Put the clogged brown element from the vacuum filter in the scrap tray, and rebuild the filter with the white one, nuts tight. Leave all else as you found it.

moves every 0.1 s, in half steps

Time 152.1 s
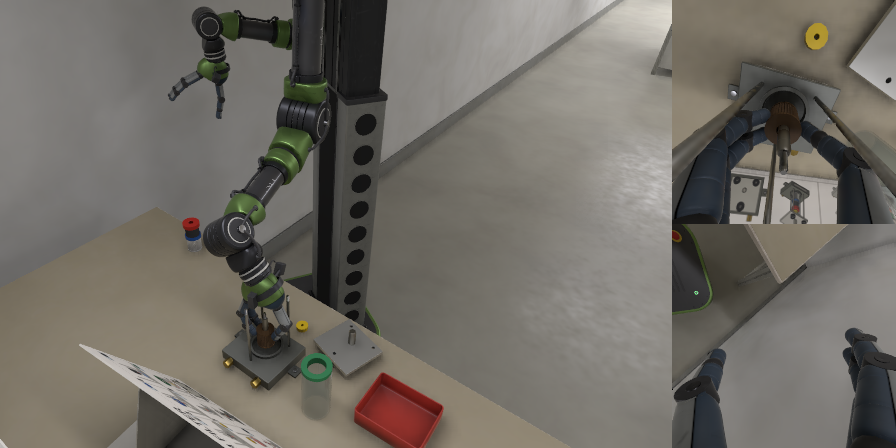C537 R404655597452585480421448467126t500425646i512574647m488574647e496606636 L472702424500600500589500455029t500524645i512477647m488478646e488622509

L499408502t500490497m500506498
L499404502t500489497i500509498m500507498
L499402502t500487496i500510497m500508498
L499398502i500511497m500509498
L502394501
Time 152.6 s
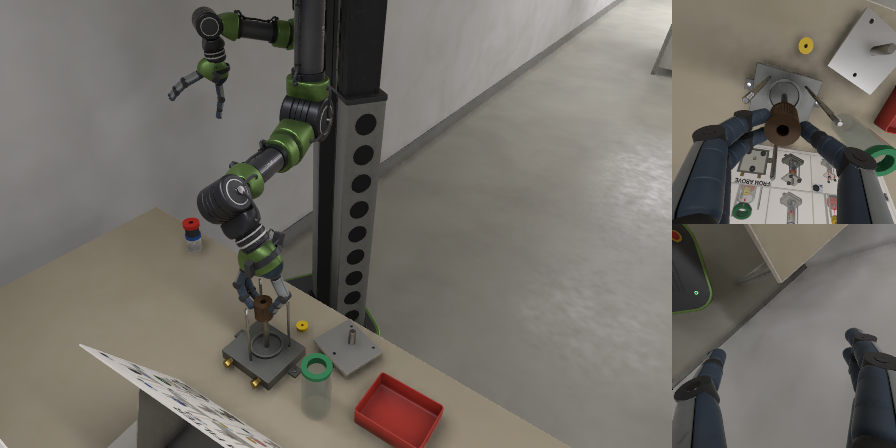C537 R404655597452585480421448467126t500425646i512574647m488574647e496606636 L472682424500600500589500454029t500524645i512477646m488478646e490622512

L509386497m500509497
L524384488500502500500
L555410468500508500500
L588446451501514498500
L613478436501518498500
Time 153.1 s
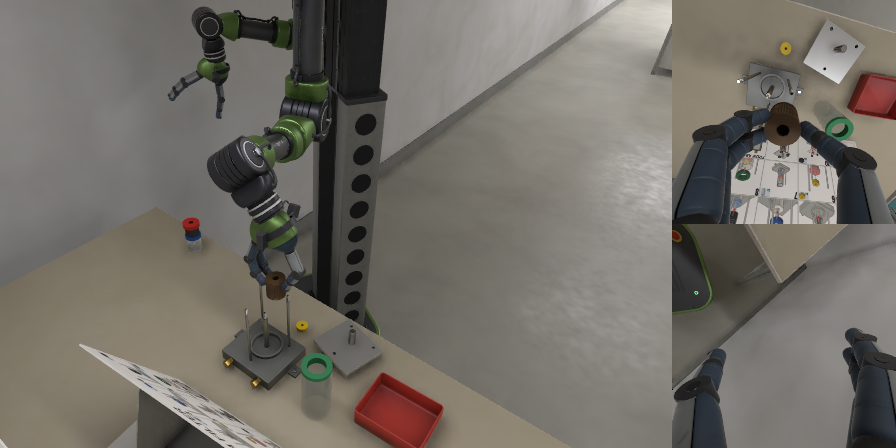C537 R404655597452585480421448467126t500425646i512574647m488574647e496606636 L482663419499600500587501450029t500524645i512477646m488478646e489622511

L623492430501518498500
L626498429500518500500
L626498429498518499500
L626498429499520498500
L626498429499520498500
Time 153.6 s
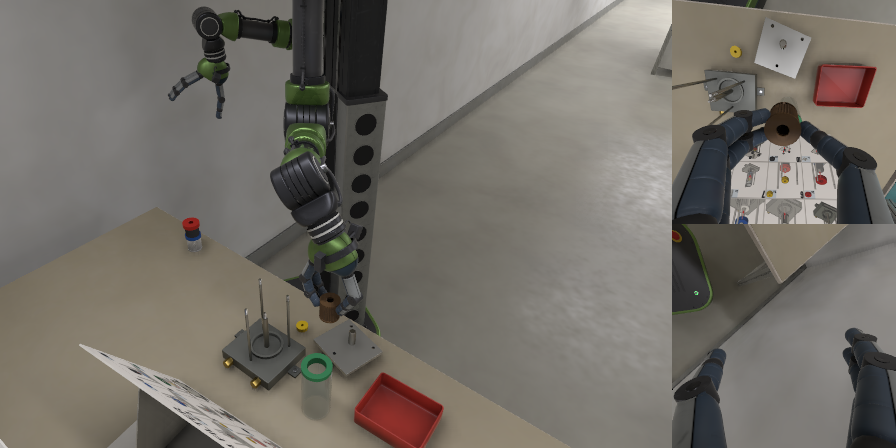C537 R404655597452585480421448467126t500425646i512574647m488574647e496606636 L508663404499600501579501439029t500524645i512477646m488478646e490622501

L626500429499520498500
L626500429498518499500
L624502428498518499500
L619512431498518499500
L593546446498514499500
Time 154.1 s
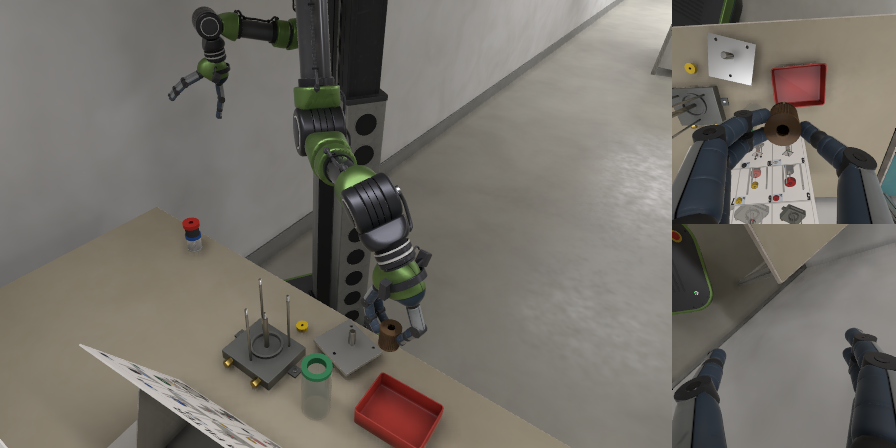C537 R404654597452585480421448467126t500425646i512574647m488574647e496606636 L534664390499600501570501429029t500524645i512477646m488478646e497618486

L562586466498510499500
L529616486
L507624496
L499610502
L497586503
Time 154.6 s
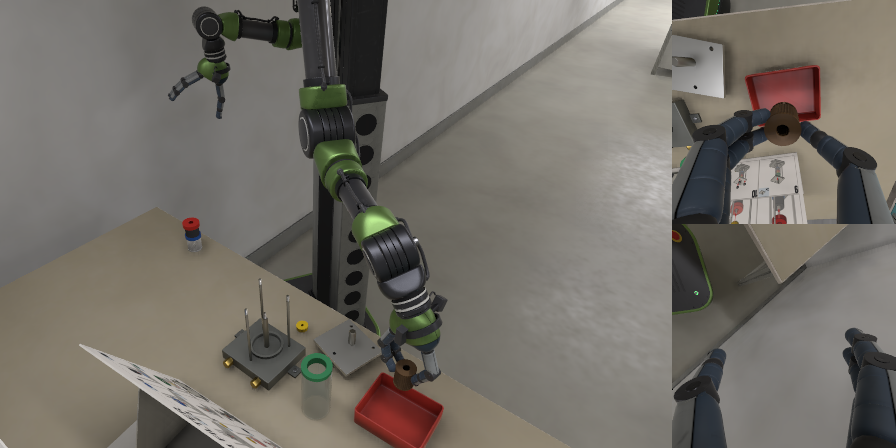C537 R404655597452585480421448467126t500425646i512574647m488574647e496606635 L540686387499600501568501427029t500524645i512477646m488478646e501616481

L498554501
Li500512496
hold
hold
hold
hold
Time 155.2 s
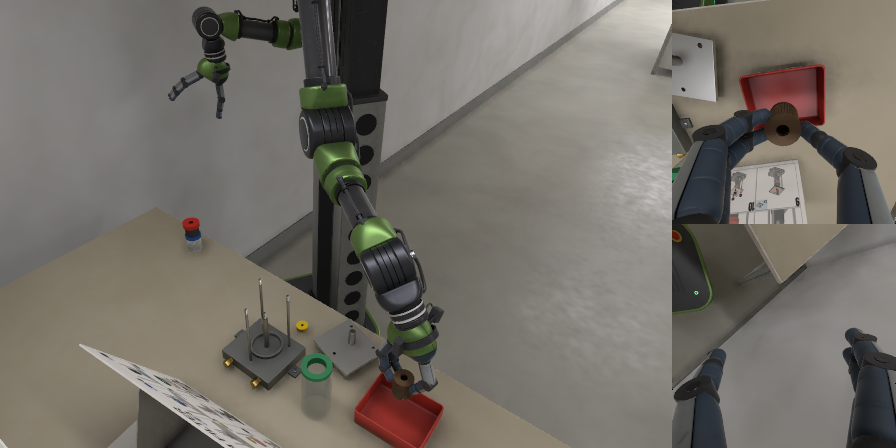C537 R404655597452585480421448467126t500425646i512574647m488574647e496606635 L540691387499600500568500427029t500524645i512477646m488478646e501615480

hold
L499498504
hold
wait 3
L499524502
L499552502
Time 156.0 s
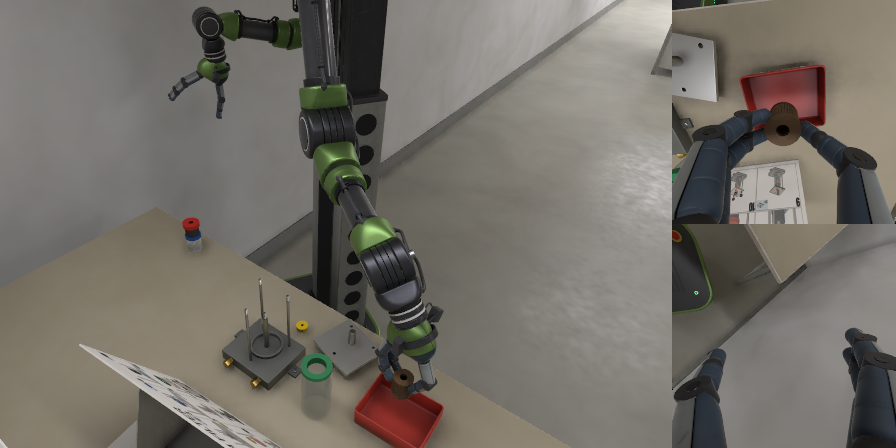C537 R404655597452585480421448467126t500425646i512574647m488574647e496606636 L540692387499600500568500427029t500524645i512477646m488478646e501615480

L499578502
L500584500
L500576500
L499562502
L499546502
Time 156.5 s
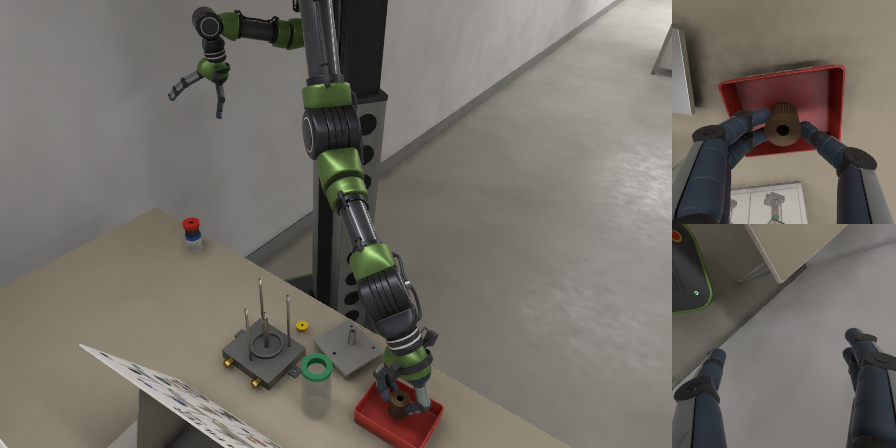C537 R404654597452585480422448467126t500425646i512574647m488574647e496606636 L540708387499600500568501427029t500524645i512477646m488478646e503612473

L499534502
L499520502
L499508502
hold
hold
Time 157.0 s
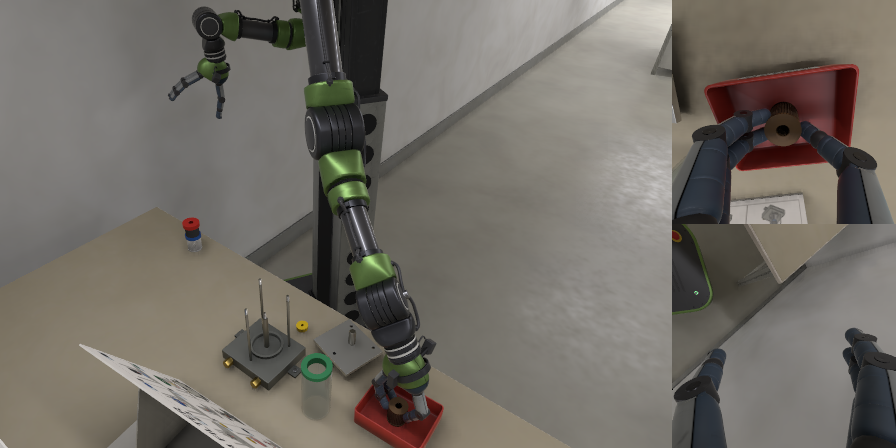C537 R404655597452585480421448467126t500425646i512574647m488574647e496606635 L540712387499600500568500427029t500524645i512478646m488478646e505610469

Lt500491498i500509497m500506499
Lt500497499i500503499m500502499
Lt500501500i500499500m500499500
L499494502t500502500i500498500m500498500
L499468502t500503500i500497500m500497500
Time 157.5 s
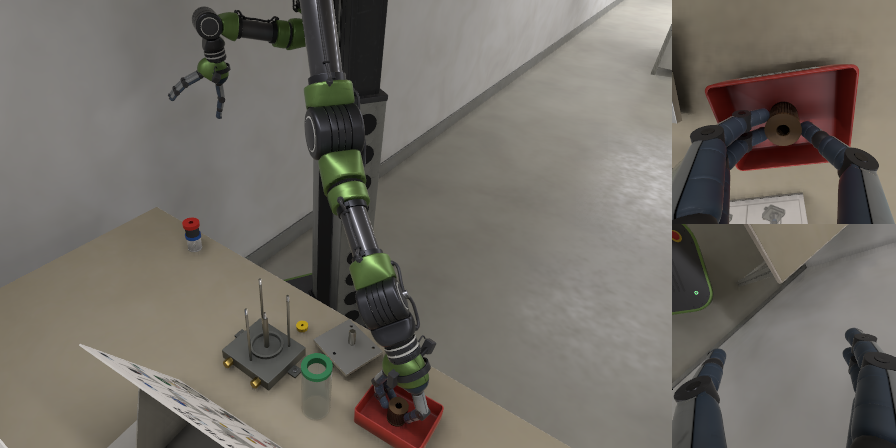C537 R404655597452585480421448467126t500425646i512574647m488574647e496606636 L540712387499600500568501427033t500526645i512476646m488476646e505610469

L499434502t500504500i500496500m500496500
L499398502t500509500i500491500m500490500
L499374504
L499364504
L496360505500500500500i500497500
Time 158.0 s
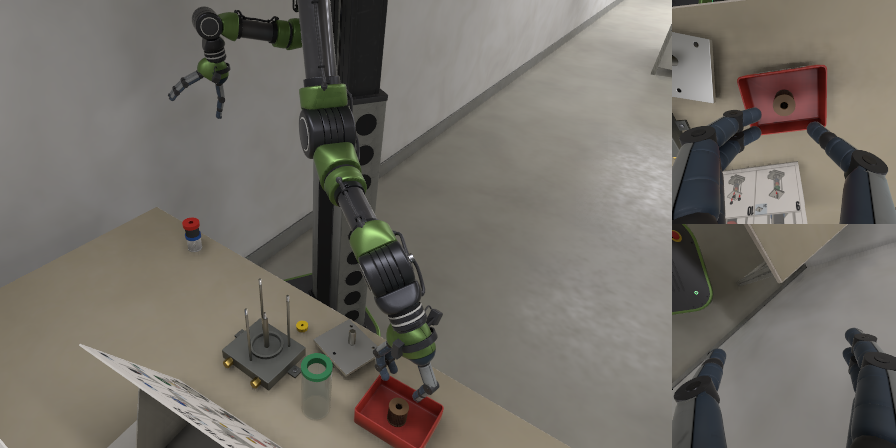C537 R404655597452585480421448467126t500425646i512574647m488574647e496606635 L540690387500600500568500427051t500535645i512467646m488467646e501615480

L489364507t500502500i500498500m500498500
L476372516500504500500
L445408536502510501500
L413446555502514501500
L390478569502518501500
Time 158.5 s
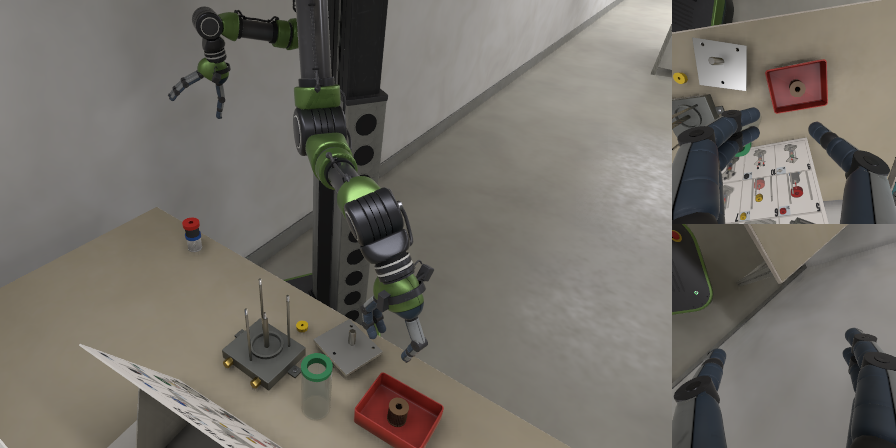C537 R404654597452585480422448467126t500425646i512574647m488574647e496606636 L530670393500600500564500423053t500536645i512466646m488466646e497619488

L382492575500520500500
L382498575500520500500
L382500575500520500500
L382500573502520501500
L382500573502520501500
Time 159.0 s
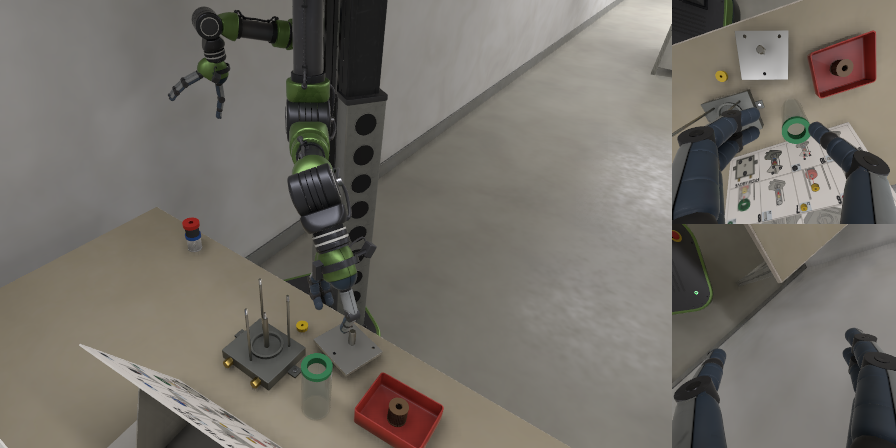C537 R404655597452585480421448467126t500425646i512574647m488574647e496606636 L505670407501600500552499415053t500536645i512466646m488466646e490622507

L382500573501520502500
L382500575499518502500
L382500575499518502500
L382500575502520501500
L382500573502520501500
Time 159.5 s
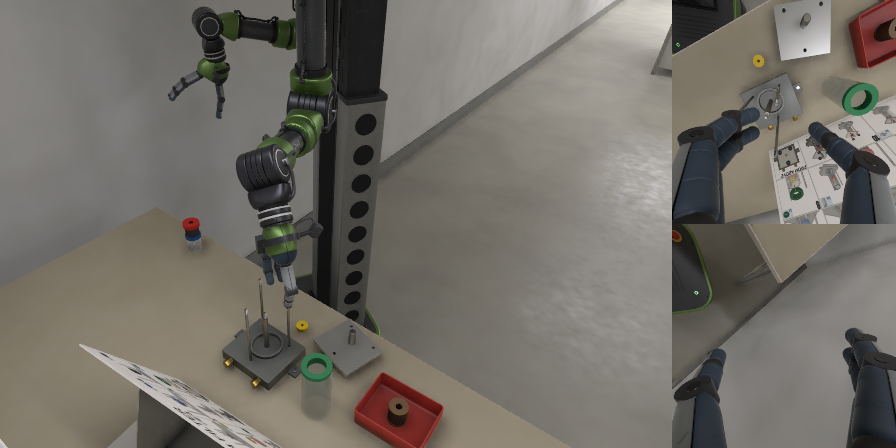C537 R404655597452585480421448467126t500425646i512574647m488574647e496606636 L480670422501600499540499408053t500536645i512466646m488466646e492622522

L384500576501520502500
L389500584501520502500
L399500593501520502500
L410500605501518502500
L421500612501518502500
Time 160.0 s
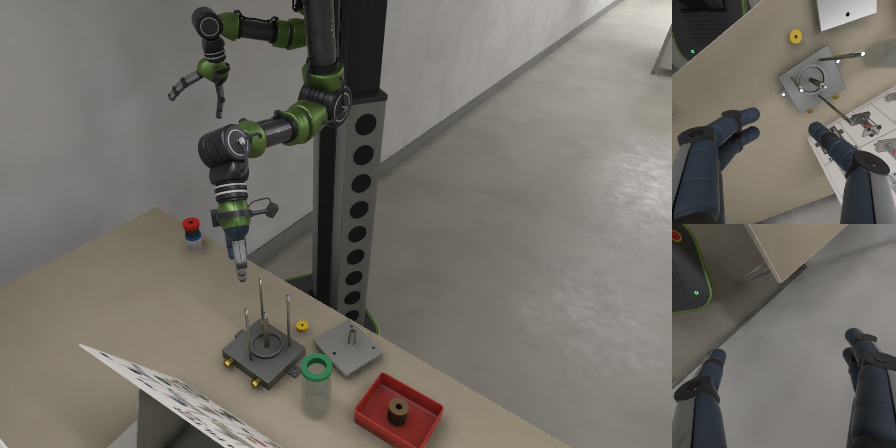C537 R404655597452585480421448467126t500425646i512574647m488574647e496606636 L459670438501600499528499404053t500536645i512466646m488466646e499621529

L427502618501518502500
L431502621502518501500
L429502621502518501500
L429500619502518501500
L429500619501518502500
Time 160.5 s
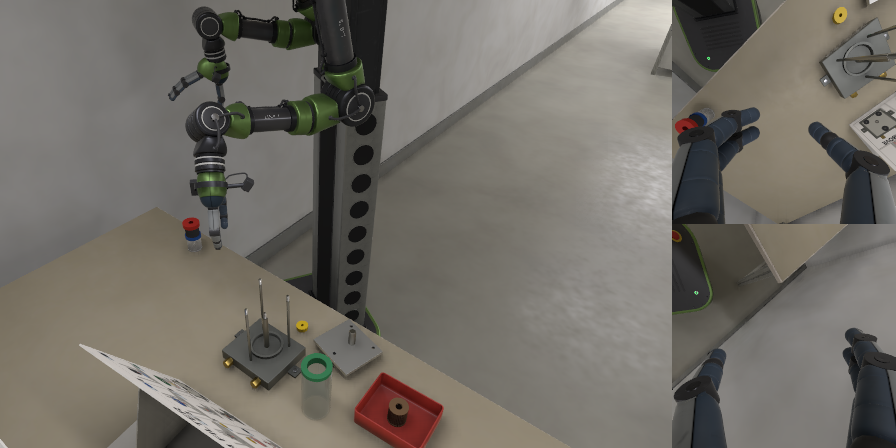C537 R404655597452585480421448467126t500425646i512574647m488574647e496606636 L442670465501600499514499401053t500536645i512466646m488466646e512618528

L429500619501520502500
L429502621502520501500
L429502621502518501500
L426502622504518501500
L426502622504518501500
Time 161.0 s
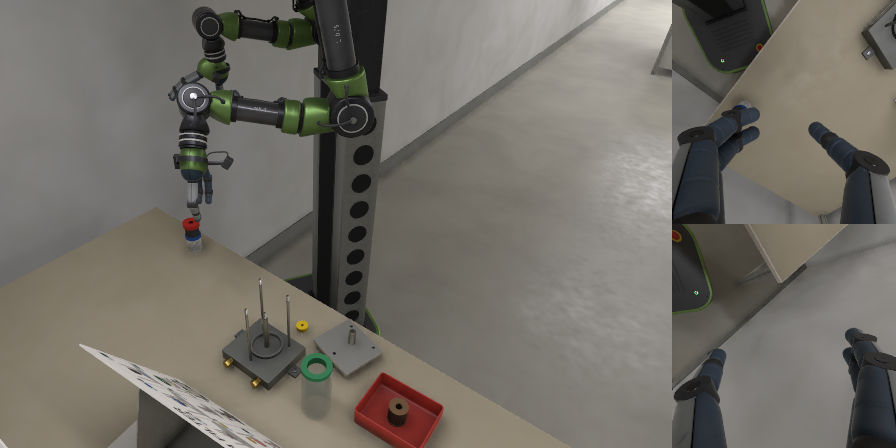C537 R404655597452585480421448467126t500425646i512574647m488574647e496606636 L427670490500600498500498400053t500536645i512466646m488466646e514619516

L426502622504518501500
L429506619502518499500
L437528606502516499500
L449556587502514501500
L467588555
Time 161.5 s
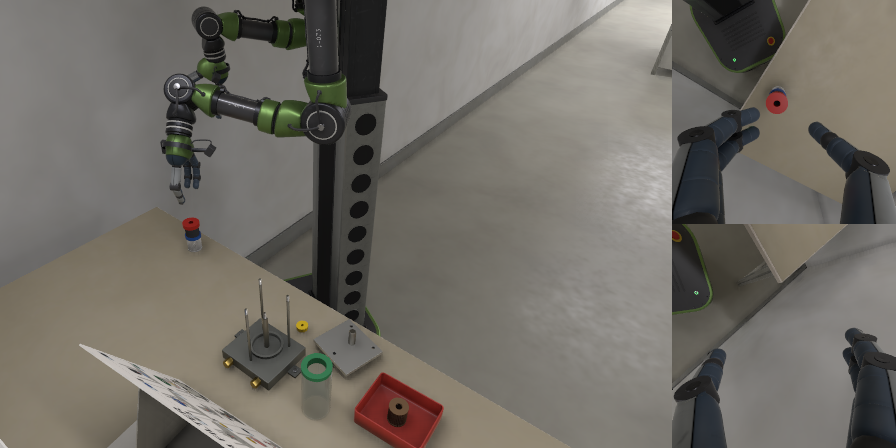C537 R404655597452585480421448467126t500425646i512574647m488574647e496606636 L414676511500600499489499401053t500536645i512466646m488466646e501622511

L483606528
L495600509
L501582502
L502550499502500501500
hold
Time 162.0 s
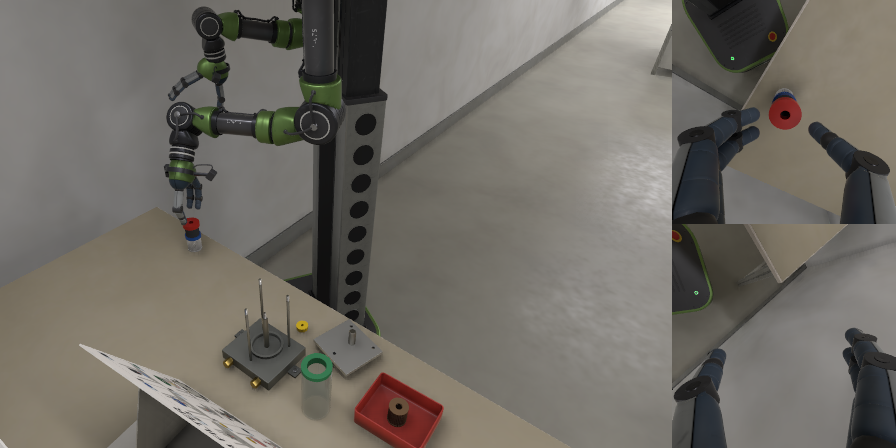C537 R404655597452585480421448467126t500425646i512574647m488574647e496606636 L412693513500600500488500401053t500536645i512466646m488466646e497622512

L500506500
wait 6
L502500499
hold
hold
hold
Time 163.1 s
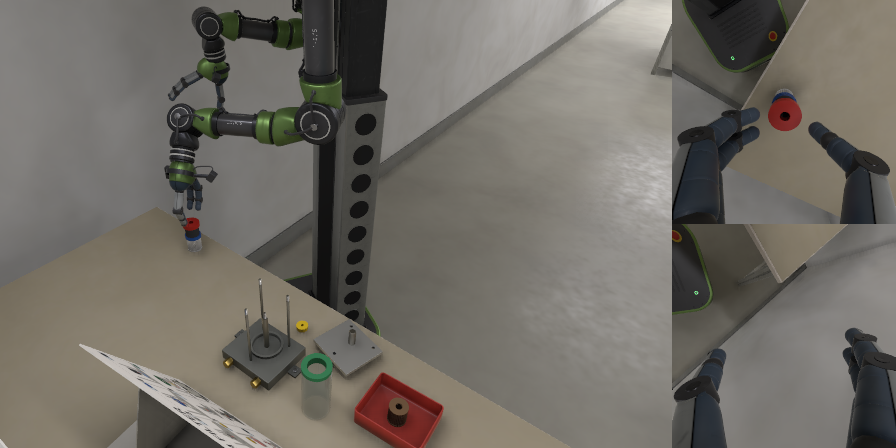C537 R404655597452585480421448467126t500425646i512574647m488574647e496606636 L413693513500600500488500401053t500536645i512466646m488466646e498622512

L501520496
L503542497
L503560497
L502566499
L501568498
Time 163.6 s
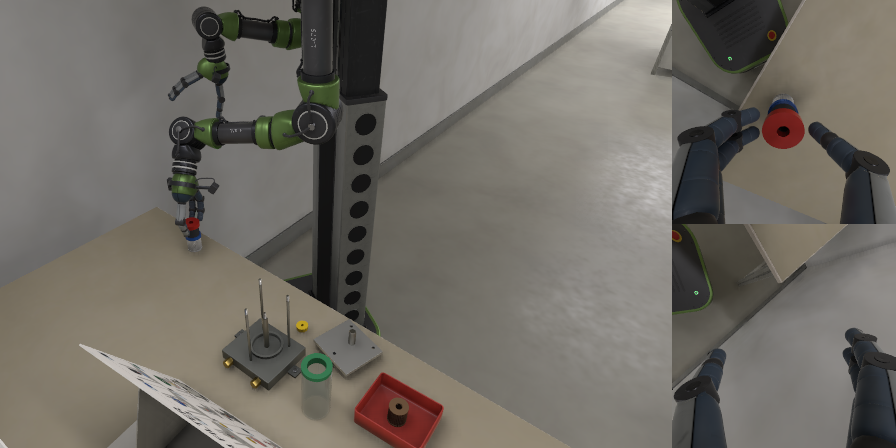C537 R404655597452585480421448467126t500425646i512574647m488574647e496606636 L413703513500600500488500401053t500536645i512466646m488466646e496622512

L500568500
L500562500
L502554501t500496500i500504500m500504500
L500534500t500495500i500505500m500505500
hold
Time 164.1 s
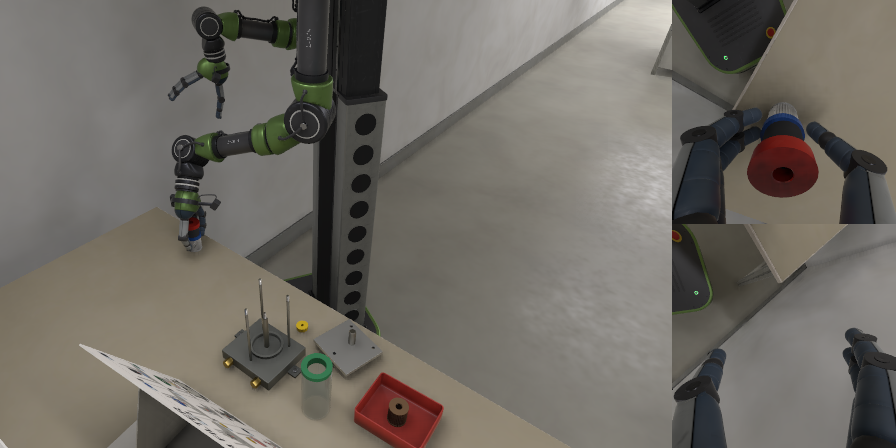C537 R404655597452585480421448467126t500425646i512574647m488574647e496606636 L413714513500600500488500401047t500533645i512469646m488469646e492622513

Lt500495500i500505500m500505500
Lt500495500i500505500m500505500
Lt500495500i500505500m500505500
Lt500495500i500505500m500505500
Lt500495500i500504500m500504500
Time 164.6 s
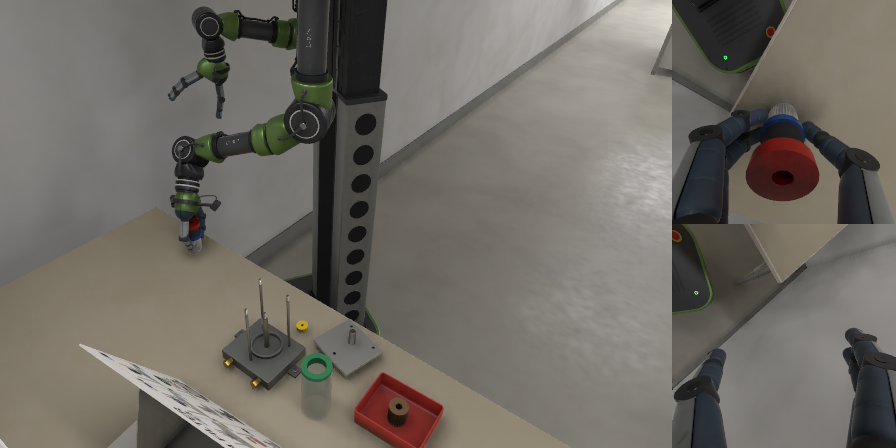C537 R404655597452585480421448467126t500425646i512574647m488574647e496606636 L413714513500600500488500401034t500526645i512475646m488475646e491622513

Lt500495500i500504500m500504500
Lt500500501i500500501m500505500
Lt500497499i500502499m500502499
Lt500492497i500506498m500505498
Lt500488495i500509497m500507497
L500490500t500491497i500507498m500506498
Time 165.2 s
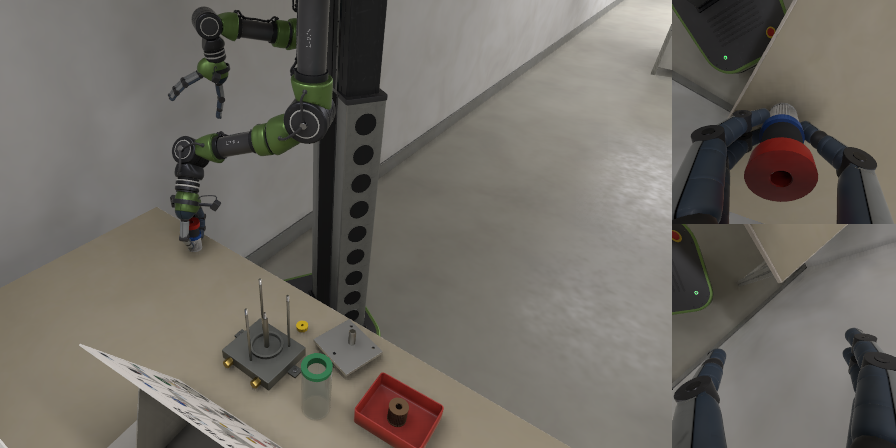C537 R404655597452585480421448467126t500425646i512574647m488574647e496606636 L413715513500600500488500401029t500523645i512476646m488477646e491622513

L500472500m500507498
L502448501i500508498m500508498
L502426501t500492498
L502408501t500491498i500509498
L500394500t500489497m500509498
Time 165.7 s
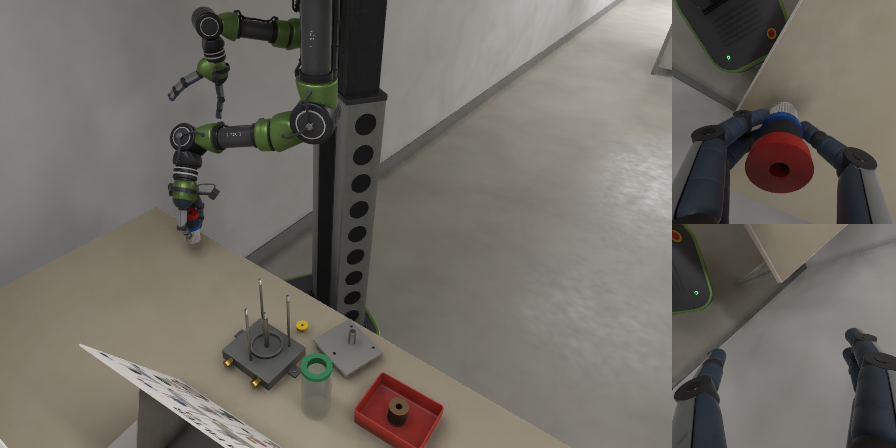C537 R404655597452585480421448467126t500425646i512574647m488574647e496606636 L413704513500600500488500401029t500523645i512477646m488477646e495622512

L502388501t500488496i500510497m500510497
L500384500
L502382501
L500382500
L504384495
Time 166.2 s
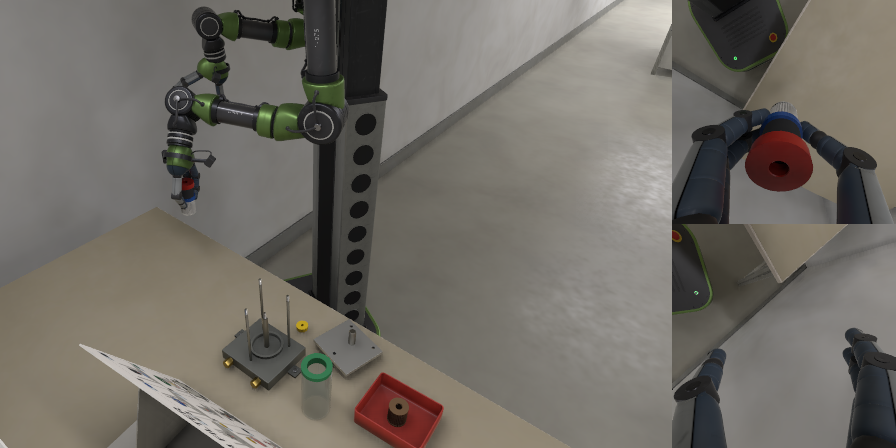C537 R404655597452585480421448467126t500425646i512574647m488574647e496606636 L413680513500600500488500401028t500523645i512477646m488477646e499622511

L508390488500496500500
L522410469500488500500
L538440442501476498500
L553470420501468498500
L561488406499462498500
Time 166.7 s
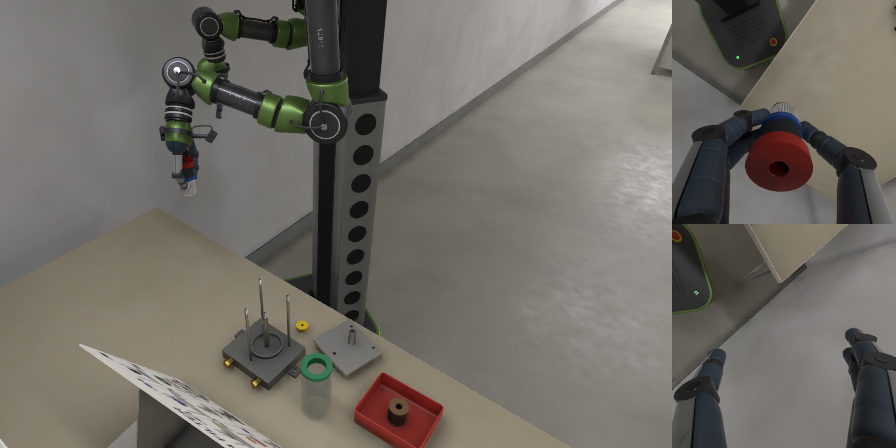C537 R404655597452585480421448467126t500425646i512574647m488574647e496606636 L418663505500600500498500400028t500523645i512477646m488477646e503621512

L565496402498462499500
L565498402498462499500
L565500402498462499500
L565500402498460499500
L565500402498460499500
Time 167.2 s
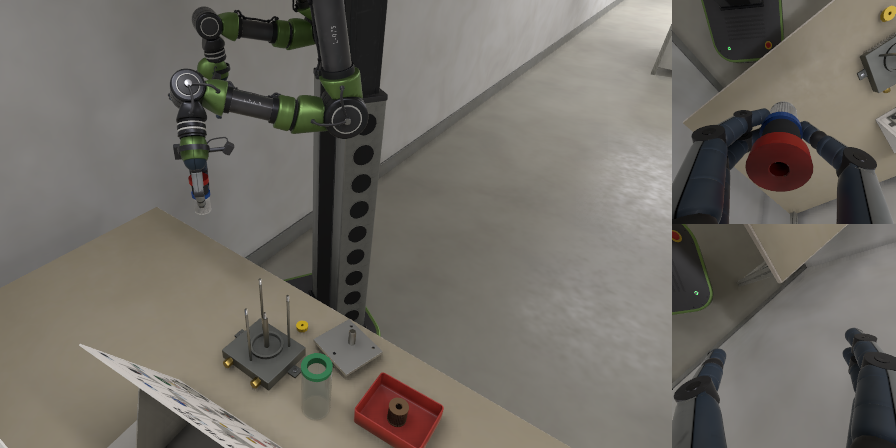C537 R404655597452585480421448467126t500425646i512574647m488574647e496606636 L432662485500600501526501403028t500523645i512477646m488477646e511620517

L565500402498460499500
L565498402498462499500
L565500400498462499500
L565500400498462499500
L565500400498462499500
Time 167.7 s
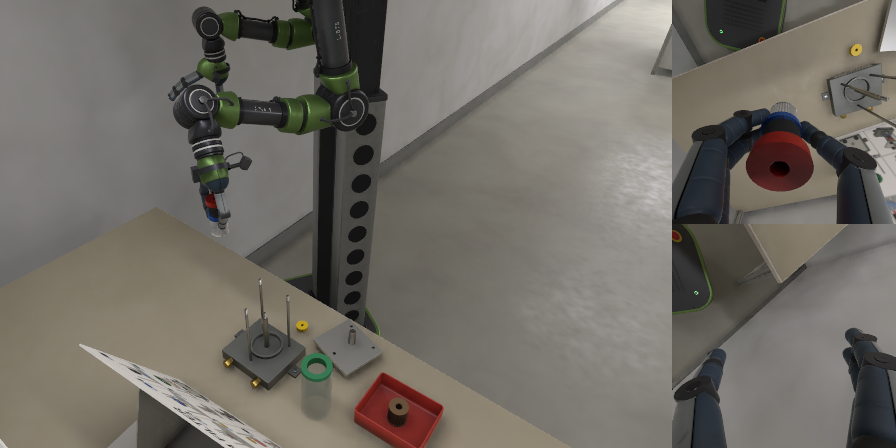C537 R404655597452585480421448467126t500425646i512574647m488574647e496606636 L445662465500600501551501414028t500523645i512477646m488477646e508620525

L563500402496462499500
L563500400496460499500
L563500400498460499500
L563498400498460499500
L563500400499462498500
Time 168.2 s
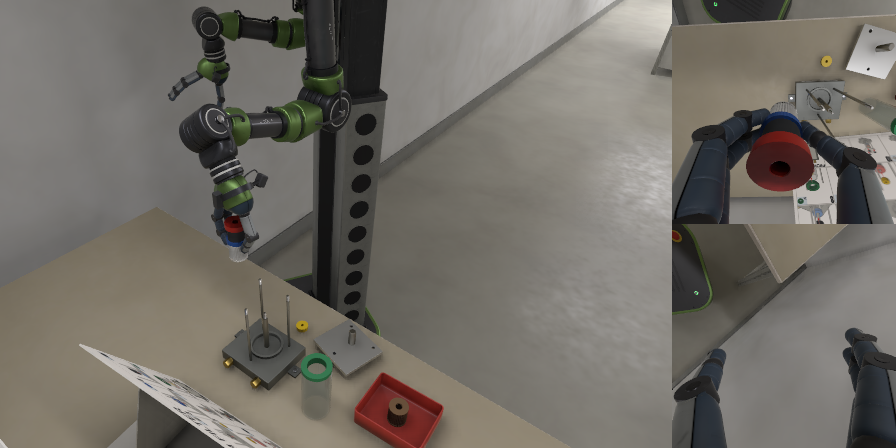C537 R404655597452585480421448467126t500425646i512574647m488574647e496606636 L459662444499600501573501432028t500523645i512477646m488477646e498621524

L563500400499462498500
L561508406499464498500
L554526416498468499500
L541548439498476499500
L523570463
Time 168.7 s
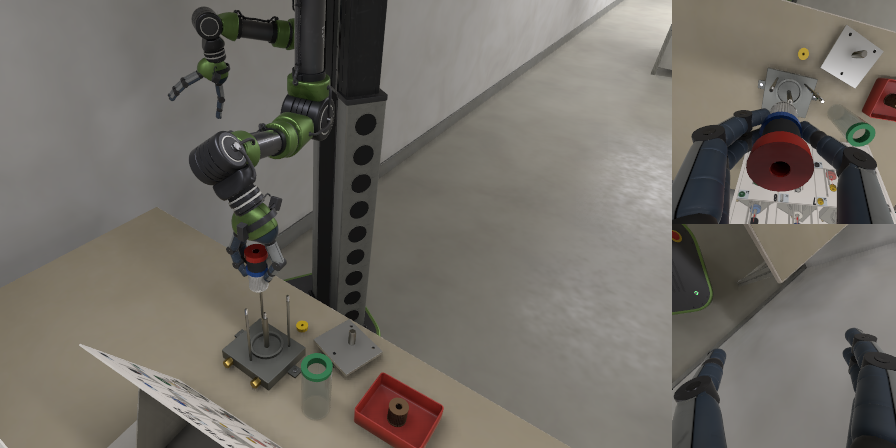C537 R404655597452585480421448467126t500425646i512574647m488574647e496606636 L471666426499600501588501452028t500523645i512477646m488477646e490622513

L510578486
L503574497
L499556502
L499532502
hold
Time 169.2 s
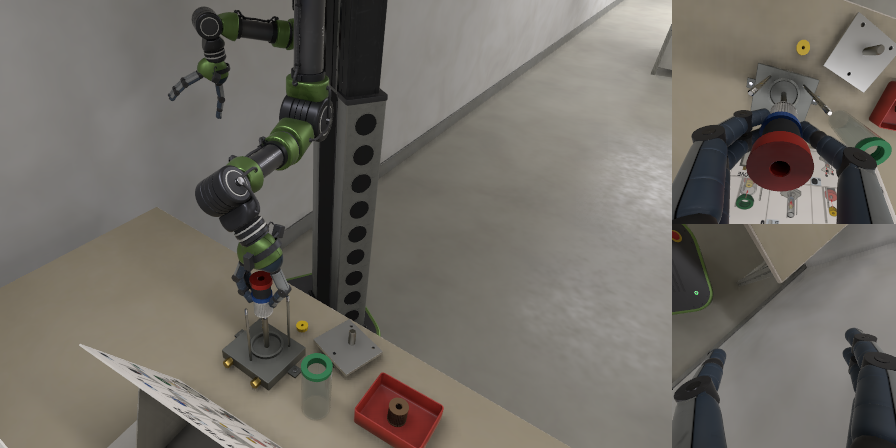C537 R404655597452585480421448467126t500425646i512574647m488574647e496606636 L472680424500600500589500454028t500523645i512477646m488477646e489622512

hold
hold
Lt500489497i500511497
hold
hold
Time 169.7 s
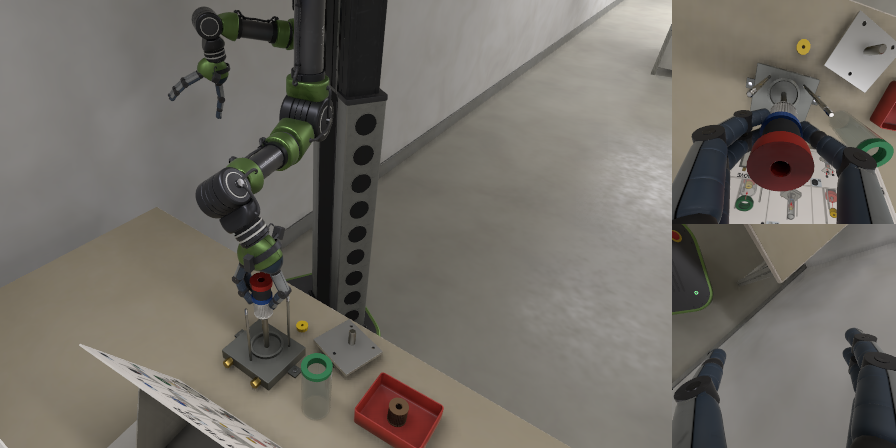C537 R404655597452585480421448467126t500425646i512574647m488574647e496606636 L472680424500600500589500454028t500523645i512477646m488477646e490622512

L502508501
L504516501
L504524501
L502526501
L502528501
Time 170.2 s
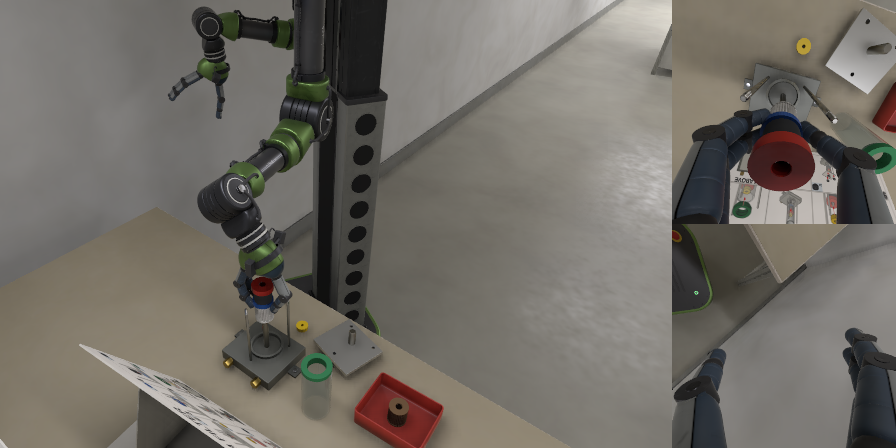C537 R404655597452585480421448467126t500425646i512574647m488574647e496606636 L473684424500600500589500454028t500523645i512477646m488477646e490622512

L500526500
L499518502
hold
hold
hold
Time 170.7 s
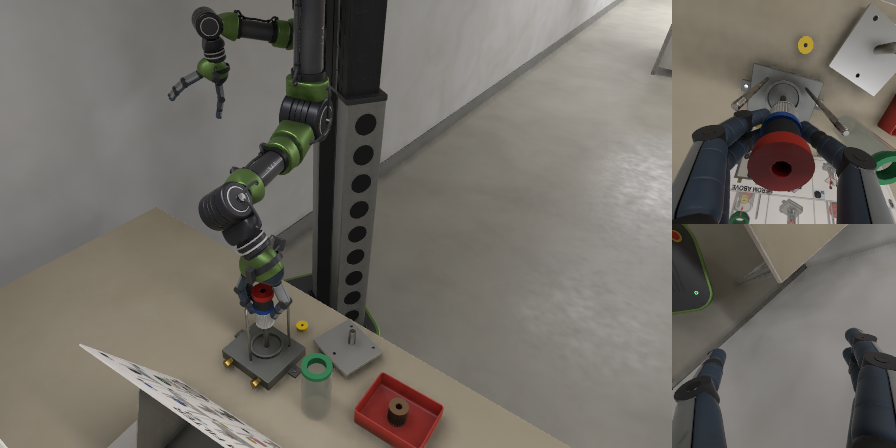C537 R404655597452585480421448467126t500425646i512574647m488574647e496606636 L473687424500600500589500454029t500523645i512477646m488477646e489622512

hold
L502514501
L502528501
L502540501
L500542500
L500544500
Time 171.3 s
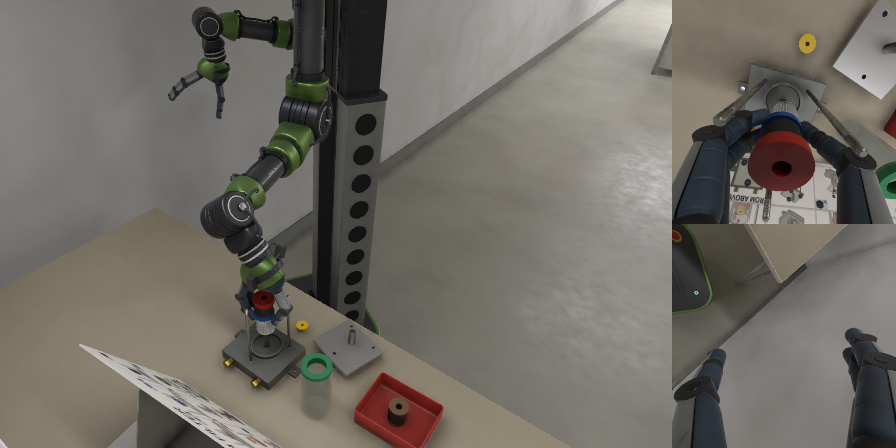C537 R404655597452585480421448467126t500425646i512574647m488574647e496606636 L473693424500600500589500454029t500523645i512477646m488477646e489622511

L500544500
L500544500
L500544500
L500542500
L500540500
